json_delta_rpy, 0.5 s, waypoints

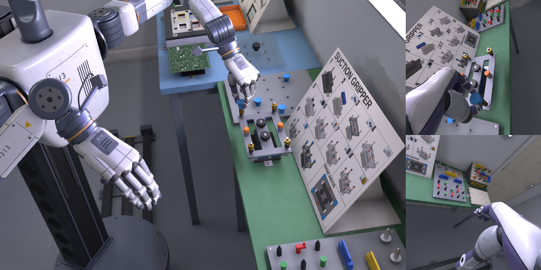R 478 -262 1129, 0 0 -100, 100 0 0, 96, tips 15 -12 123, 21 106 124, 4 106 125, -13 107 122, -28 104 102. L 463 293 939, 1 -7 -100, -91 41 -4, 8, tips 15 -30 124, 16 -61 125, 7 -45 63, -10 -43 56, -22 -42 50. Base. Camera 934 -709 1754, -40 65 -64, 89 45 -10

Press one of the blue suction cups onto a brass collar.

{"right": {"position": {"x": 0.0, "y": -0.5, "z": 0.3}, "rotation": {"roll": -0.1, "pitch": -0.1, "yaw": 0.0}}, "left": {"position": {"x": -0.8, "y": -0.2, "z": -1.7}, "grip": 0.23, "thumb": {"thumb_x": -0.2, "thumb_y": 12.7, "thumb_z": 0.1}, "index": {"index_x": -0.2, "index_y": -12.9, "index_z": 0.2}, "middle": {"middle_x": 0.0, "middle_y": 2.0, "middle_z": 3.0}, "ring": {"ring_x": 0.0, "ring_y": 2.0, "ring_z": 4.0}, "little": {"little_x": 0.0, "little_y": 2.0, "little_z": 4.0}}, "base": {"forward": 0.2, "left": -0.4, "turn_left": 0.0}}
